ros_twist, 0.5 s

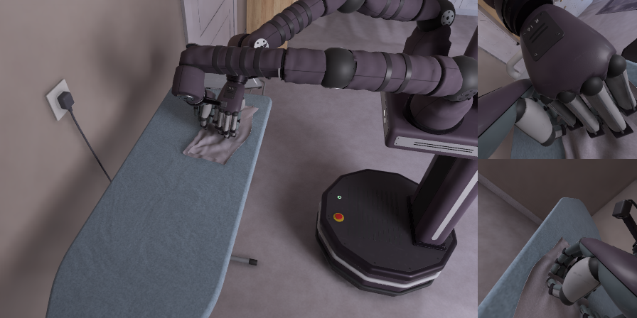R 648 283 892, 4 -1 -100, 9 100 0, 13, tips 16 32 137, 20 59 138, 4 62 139, -13 61 136, -27 64 121. L 742 276 892, 8 -1 -100, 1 100 -1, 13, tips 16 -33 137, 20 -60 138, 4 -61 139, -13 -61 136, -28 -64 121. Camera 437 1115 1622, 16 -69 -71, -97 -22 -1

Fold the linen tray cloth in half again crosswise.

right_twist: {linear: {x: 0.000, y: 0.001, z: 0.001}, angular: {x: 0.00, y: 0.00, z: 0.00}}
right_gripper: {position: 0.018}
right_thumb: {thumb_x: -0.003, thumb_y: -0.013, thumb_z: 0.005}
right_index: {index_x: 0.002, index_y: 0.003, index_z: 0.004}
right_middle: {middle_x: 0.000, middle_y: -0.005, middle_z: 0.002}
right_ring: {ring_x: 0.000, ring_y: -0.009, ring_z: 0.000}
right_little: {little_x: 0.000, little_y: -0.010, little_z: 0.000}
left_twist: {linear: {x: 0.001, y: 0.001, z: -0.002}, angular: {x: 0.00, y: 0.00, z: 0.00}}
left_gripper: {position: 0.024}
left_thumb: {thumb_x: -0.002, thumb_y: 0.017, thumb_z: 0.005}
left_index: {index_x: 0.002, index_y: -0.004, index_z: 0.002}
left_middle: {middle_x: 0.000, middle_y: 0.001, middle_z: 0.002}
left_ring: {ring_x: 0.000, ring_y: 0.008, ring_z: 0.000}
left_little: {little_x: 0.000, little_y: 0.005, little_z: 0.000}
